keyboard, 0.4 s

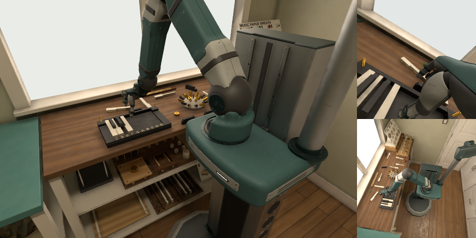R -239 497 871, -26 97 -1, -44 -11 89, 53, tips 15 1 124, 15 93 125, 7 44 74. Base. Camera 574, 0 54 84, 100 0 0

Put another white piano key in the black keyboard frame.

> d44 w80 k2 e4 l6
